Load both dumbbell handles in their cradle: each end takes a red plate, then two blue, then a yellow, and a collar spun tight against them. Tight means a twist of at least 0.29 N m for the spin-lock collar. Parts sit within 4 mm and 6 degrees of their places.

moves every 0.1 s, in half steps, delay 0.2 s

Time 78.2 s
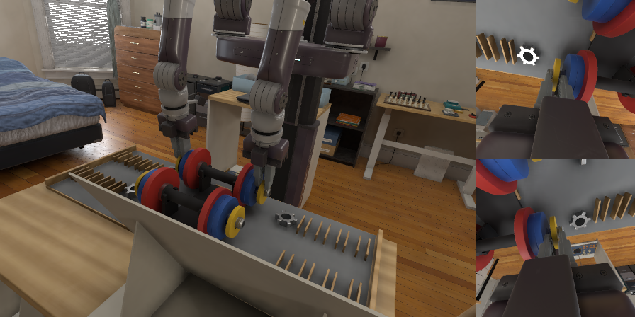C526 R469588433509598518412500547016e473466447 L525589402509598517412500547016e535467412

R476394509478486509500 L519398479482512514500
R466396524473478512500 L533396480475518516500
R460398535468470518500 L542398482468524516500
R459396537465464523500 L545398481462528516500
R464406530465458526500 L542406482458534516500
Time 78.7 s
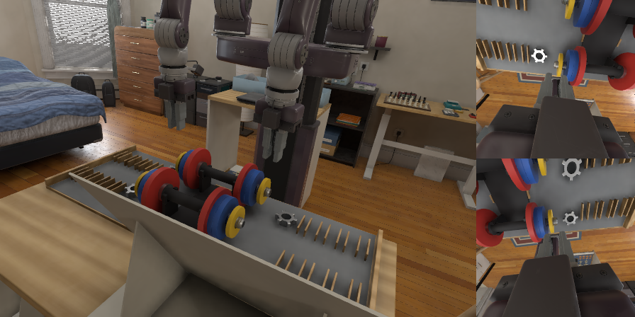C526 R463563434501600499407501536016e474440463 L530564397499600500417499556016e547441421

R467424523468456528500e514434577 L536418482457538513500
R471438518471456528500e508448562 L529430482460540510500e561454565
R475450513473456522500 L523444483467538510500
R483462509475460513500 L516458489475536513500
R491472506475464506500 L508472493483532515500
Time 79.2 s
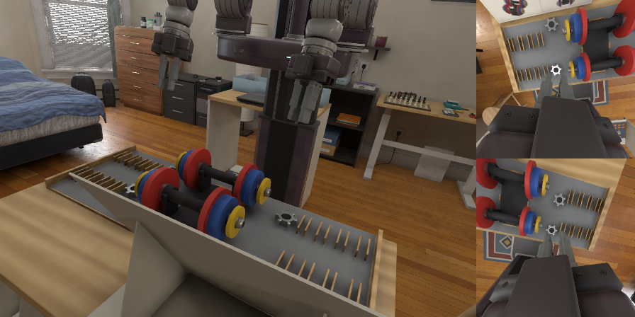C526 R455541440484593466401484501016e477423482 L539542392480593468438514578016e563424435

R495478504476468499500 L504478495489530517500
R499482504478470493500 L504482498495528519500
R501484506481470488500 L504484501498528519500
R501486506485468486500 L505486504503530515500
R502488507488464486500 L504488505506532512500
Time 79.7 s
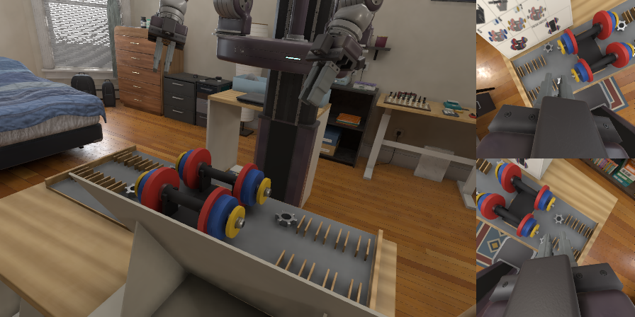C526 R453533441497583444405480475016e468419488 L540533391457584467460515590016e571419432

R504490508493458487500 L504490505507536508500
R504492511497454490500 L505492506508540503500
R505494514505446494500 L510494507506546495500
R505494516513440500500 L511494509505552486500
R503496520521434506500 L514494508505556476500
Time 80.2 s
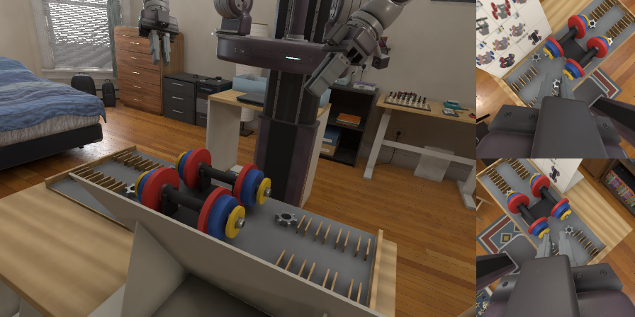C526 R454528443527578443418487444016e459420490 L541528392444582488490508599016e576418426

R498494519526432512500 L514492508503556470500
R497496518526444515500 L515494507502546468500
R496496512520460513500 L512494504499534474500
R498498509511478509500 L509498502499520484500
L503500502
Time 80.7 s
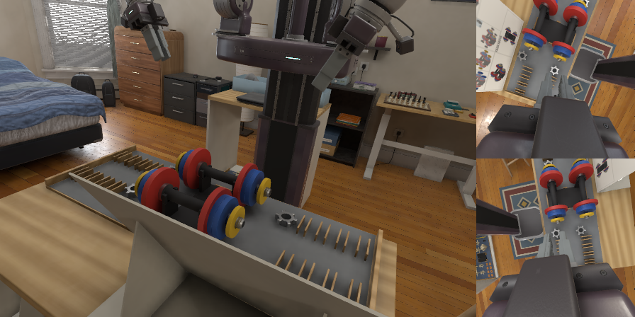C526 R454526447542588479460498409016e461419484 L545526394464592512535502594016e572417426

hold
hold
hold
hold
R502502501e505502504 L502504501e502502504
R502510501e505508504 L502510501e502510504
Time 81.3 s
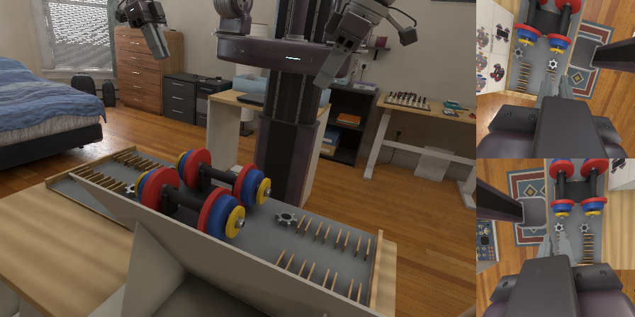C526 R454526448541590485466500406016e461419483 L545526394469594514541500591016e571417426

R502520501e503518502 L500518503e502518504
R503528502e502526501 L500528503e500526503
R502536501e502534501 L500538503e500534503
R502546501e500542500 L502546501e500542500
R502554501e497546498 L502554501e501546496
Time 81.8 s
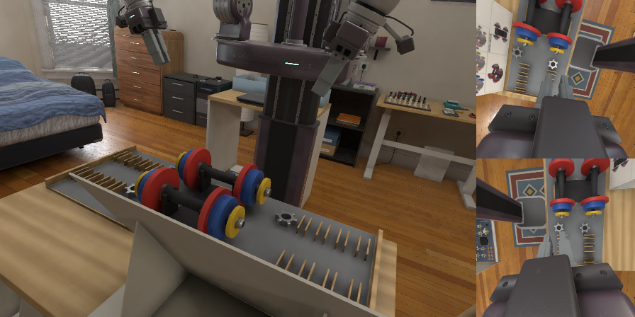C526 R454532448541590485466500406016e461425483 L545531394469594514541500591016e571423426

R500552503e498544499 L502552501e500546497
R500550503e500544500 L502550501e500544500
R500546503e502542501 L500546503e500542503
R502544501e502542501 L500544503e500540503
R502542501e503540502 L502540501e502540504
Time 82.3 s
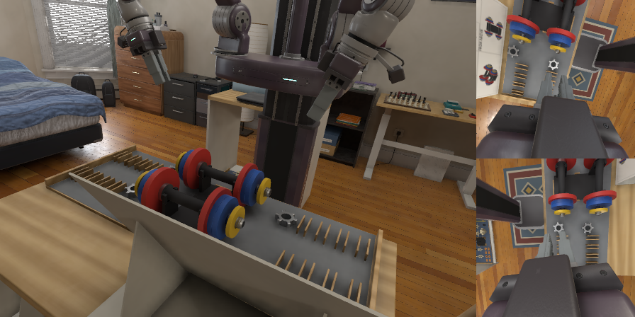C526 R454545448541590485466500406016e460437483 L545544394469594514541500591016e571435425

R502542501e503540502 L502542501e500540503
R502542504e503540502 L500544503e500540503
R500544503e502540501 L500546503e502542501
R502544501e502540501 L502544501e500542503
R502546501e502542501 L502544501e502542501
